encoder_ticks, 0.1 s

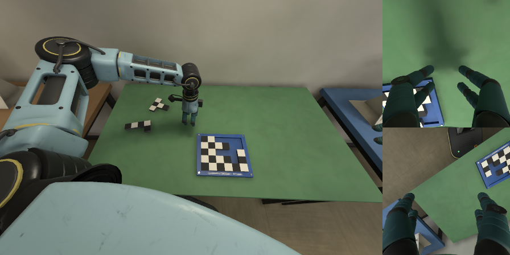R joints 7 130 6 110 -47 89 122, 373 -364 323, 0 1 -100, 22 97 1, 112, tips 19 -66 131, 19 66 131, -19 66 131, -19 -66 131. L joints 100 42 -112 103 -86 73 70, 465 157 71, 1 -1 -100, 99 17 0, 44, tips 19 30 130, 19 -30 131, -19 -30 131, -19 30 131. Torso joints 722. Base. Head 21 56. Camera 119 24 550, 52 20 -83, 35 -94 0
2130,3529,2121,3296,1509,3058,3434,112,19,-66,131,19,66,131,-19,66,131,-19,-66,131,3183,2521,775,3225,1064,2877,2839,44,19,30,130,19,-30,131,-19,-30,131,-19,30,131,722,0,0,2048,2284,2688

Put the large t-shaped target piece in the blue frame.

2128,3529,2121,3296,1509,3058,3434,112,19,-66,131,19,66,131,-19,66,131,-19,-66,131,3180,2609,768,3165,1068,2890,2650,44,19,30,130,19,-31,131,-19,-31,131,-19,30,131,722,0,0,2048,2283,2688
